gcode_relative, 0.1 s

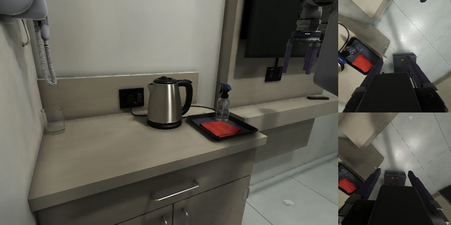R 785 64 242, 0 0 -100, 0 -100 0, 80. L 648 175 242, 1 1 -100, 4 -100 -1, 67. Camera -216 395 328, 90 29 -34, 32 -95 3

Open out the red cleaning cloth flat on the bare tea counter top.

T2 G91 G1 X-10.2 Y11.0 Z0.9 A1.1 B-1.0 C4.0 S57.4
